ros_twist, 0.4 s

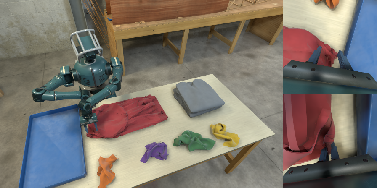R 337 -92 824, 0 0 -100, -1 -100 0, 9. L 578 -94 908, 26 0 -96, 0 -100 0, 53. Base. Camera 1339 14 1938, -67 23 -70, 32 95 0

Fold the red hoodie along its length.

right_twist: {linear: {x: 0.000, y: 0.000, z: 0.000}, angular: {x: 0.00, y: 0.00, z: 0.00}}
right_gripper: {position: 0.004}
left_twist: {linear: {x: -0.040, y: -0.082, z: -0.100}, angular: {x: 0.01, y: 0.12, z: 0.00}}
left_gripper: {position: 0.042}
cmd_vel: {linear: {x: 0.000, y: 0.000}, angular: {z: 0.000}}
